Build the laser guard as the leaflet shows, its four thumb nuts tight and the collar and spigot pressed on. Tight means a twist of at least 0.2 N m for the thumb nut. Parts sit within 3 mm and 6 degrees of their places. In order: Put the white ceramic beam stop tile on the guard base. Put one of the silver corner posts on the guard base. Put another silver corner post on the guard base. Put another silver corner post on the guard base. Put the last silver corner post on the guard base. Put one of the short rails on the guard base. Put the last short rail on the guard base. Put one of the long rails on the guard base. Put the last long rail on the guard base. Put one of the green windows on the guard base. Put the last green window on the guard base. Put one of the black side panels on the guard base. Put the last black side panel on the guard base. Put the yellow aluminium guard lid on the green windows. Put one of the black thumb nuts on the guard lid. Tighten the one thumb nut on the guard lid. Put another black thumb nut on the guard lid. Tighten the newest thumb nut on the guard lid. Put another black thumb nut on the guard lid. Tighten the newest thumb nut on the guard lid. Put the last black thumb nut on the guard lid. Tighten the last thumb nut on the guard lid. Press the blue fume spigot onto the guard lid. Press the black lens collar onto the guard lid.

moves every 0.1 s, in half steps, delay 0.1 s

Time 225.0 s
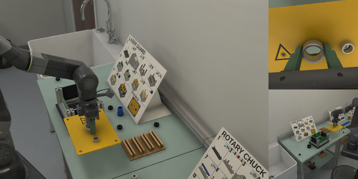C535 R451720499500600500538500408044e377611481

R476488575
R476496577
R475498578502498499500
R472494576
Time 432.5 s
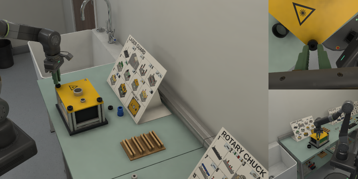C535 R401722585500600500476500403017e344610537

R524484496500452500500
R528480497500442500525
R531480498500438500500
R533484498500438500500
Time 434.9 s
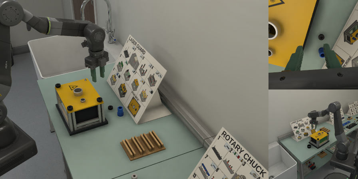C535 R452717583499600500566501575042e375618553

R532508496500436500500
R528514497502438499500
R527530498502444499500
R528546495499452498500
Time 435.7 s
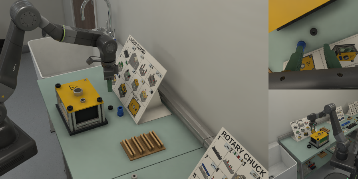C535 R465730583500600500491500600042e389626559

R494554500501488497500
R496536501500492500500
R499516503
hold
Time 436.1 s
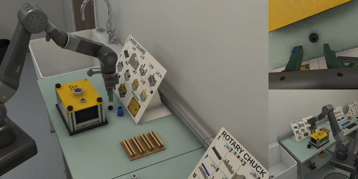C535 R465746583500600500480500598042e394630562

hold
hold
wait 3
R496496499
hold
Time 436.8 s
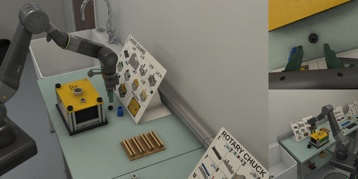C535 R465746583500600500480500598042e395630562

hold
hold
R498512501
R498526501
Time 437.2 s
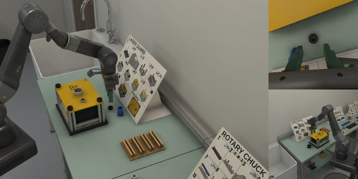C535 R464746583500600500480500598042e394630562

R496538501
R494546502
R496548499
R497542499
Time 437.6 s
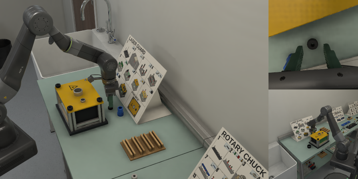C535 R464756583500600500480500598042e398633564

R498528501
R496518501
R496508499
R497502499
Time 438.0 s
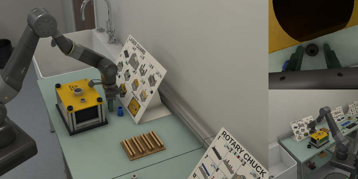C535 R464762583500600500480500598042e401636566

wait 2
R497498499500500500460
R497498499500500500460
R498498501500500500460
R498498501500500500473
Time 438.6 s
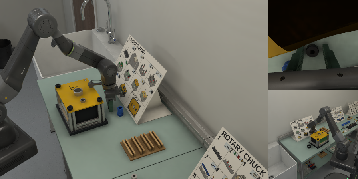C535 R464762583500600500480500598027e401636566

hold
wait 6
R497478499
R497456497
R499436498
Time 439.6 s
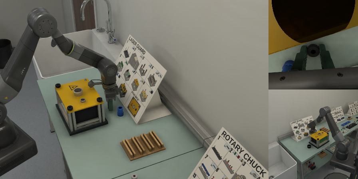C535 R464760583500600500480500598025e400636566

R500424500
R501416502
R497416503
R486418509500496500500
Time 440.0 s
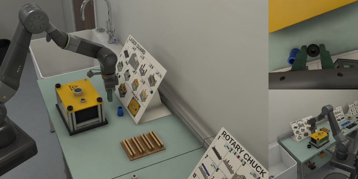C535 R464747583500600500480500598025e393629562

R473420515500494500500
R462428525500492500500
R453438536500488500500
R444452541500484500500
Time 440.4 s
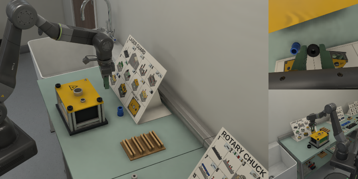C535 R459728587500600500476500597025e384623558

R437464539500482500500
R429478535500480500500
R424488533500478500500
R429500529501480502500
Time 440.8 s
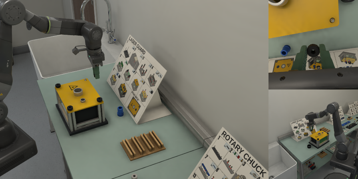C535 R448720594501600500465501594025e373619557

R442510523501484502500
R463518514501488502500
R481520506
R494514502502498499500
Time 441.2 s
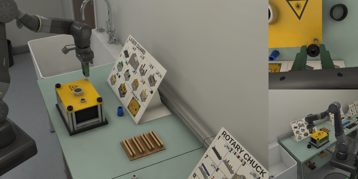C535 R434722600500600500452500588025e366617557

hold
hold
hold
R497504499
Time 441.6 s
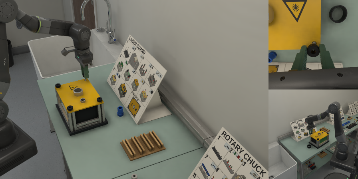C535 R433724601500600500451500587025e367617558

R496510499
R496514499
R496512501
R496506501
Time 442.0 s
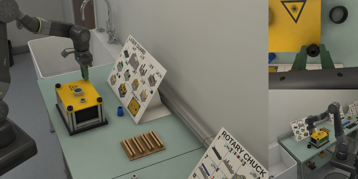C535 R433726601500600500451500587025e367617558

hold
hold
R497502499
R497504499
R497504499
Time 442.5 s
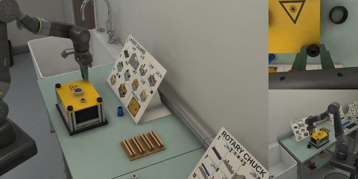C535 R433727601500600500451500587025e367617559

R496504499
R496504499
R496504499
hold
hold
